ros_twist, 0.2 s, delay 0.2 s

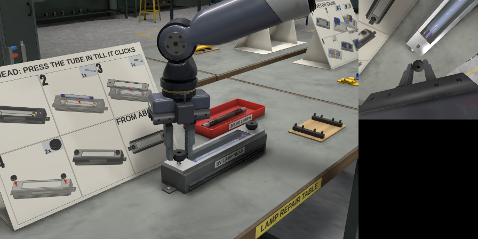R 601 -37 950, 0 0 -100, -93 -36 0, 28. Base. Camera 548 700 1316, 7 -93 -37, -100 -7 0

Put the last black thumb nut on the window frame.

twist: {linear: {x: 0.003, y: -0.069, z: -0.028}, angular: {x: 0.03, y: 0.01, z: 0.34}}
gripper: {position: 0.000}
cmd_vel: {linear: {x: 0.000, y: 0.000}, angular: {z: 0.00}}
